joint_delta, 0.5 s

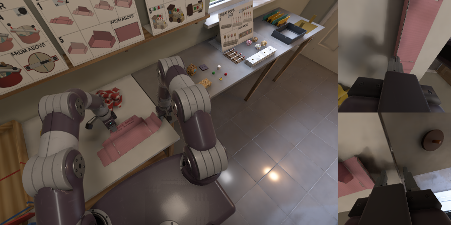R joints 11 54 31 80 0 15 -9, 446 -267 22, 0 0 -100, -3 -100 0, 46. L joints -18 62 11 73 6 42 -68, 491 35 89, -14 -2 -99, -98 -15 14, 1. Torso joints 805. Base. Camera 3 -37 867, 46 -27 -84, -51 -86 0

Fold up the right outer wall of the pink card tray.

R442454512541499491559500 L499506502498502494500499 B500500500
